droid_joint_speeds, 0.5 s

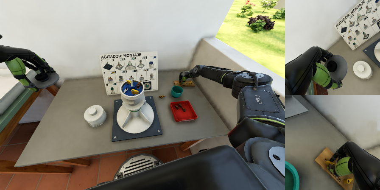R joints 80 54 -108 50 110 -29 -10, 607 -497 19, 0 0 -100, 100 -1 0, 0, tips 15 37 125, 16 57 126, 7 44 72, -9 40 64, -21 39 58. L joints 119 67 -87 117 90 -83 42, 435 256 360, 0 0 -100, -98 17 0, 80, tips 15 -3 125, 21 -99 126, 4 -97 125, -12 -94 121, -28 -95 107. Torso joints 329. Camera 97 -20 581, 62 -16 -77, -25 -97 0

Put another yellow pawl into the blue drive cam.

[0.40, 0.18, -0.21, 0.46, -0.26, -0.12, 0.30, 1.00, 0.000, 0.000, 0.000, 0.000, 0.000, 0.000, 0.000, 0.000, 0.000, 0.000, 0.000, 0.000, 0.000, 0.000, 0.000, 0.00, 0.00, 0.00, 0.01, 0.00, 0.00, 0.00, 0.32, 0.002, -0.002, 0.000, 0.000, 0.000, 0.000, 0.000, 0.000, 0.000, 0.000, 0.000, 0.000, 0.000, 0.000, 0.000, 0.002]
